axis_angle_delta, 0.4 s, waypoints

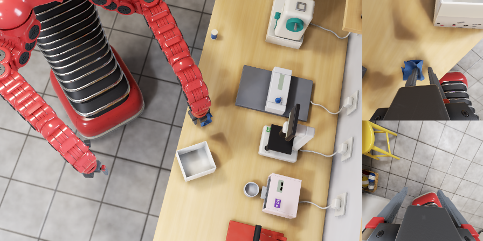R 648 -204 42, 0 0 -100, -52 -85 0, 80. L 669 284 25, 0 8 -100, -4 -100 -8, 28. Camera 1081 -94 1657, -26 18 -95, 52 86 2

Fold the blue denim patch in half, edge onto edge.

right position: 0.0 0.1 -0.1
left position: -0.1 0.0 -0.1; rotation: -0.90 0.14 -0.42 0.1
